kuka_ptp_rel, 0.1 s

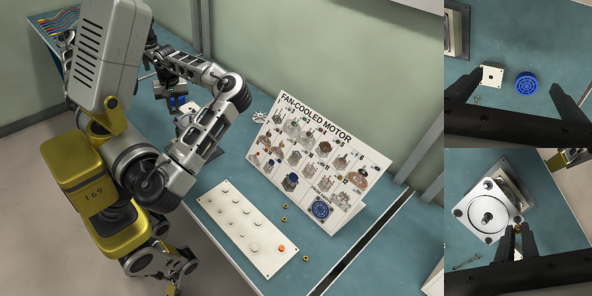R joints 116 -5 -91 94 -64 85 -148, 296 111 208, 0 0 -100, -91 42 0, 12. L joints 126 75 -105 115 108 -104 41, 352 334 226, 0 -1 -100, 0 100 -1, 110. Torso joints 429. Base. Camera -79 -614 863, 43 53 -73, 77 -64 0

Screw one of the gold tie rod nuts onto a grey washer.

R: PTP_REL {A1 -0.42, A2 -0.19, A3 -0.44, A4 0.31, A5 -0.49, A6 -0.54, A7 0.32}
R: GRIP(7.6)
L: PTP_REL {A1 0.01, A2 0.05, A3 0.01, A4 0.04, A5 0.00, A6 -0.01, A7 -0.01}
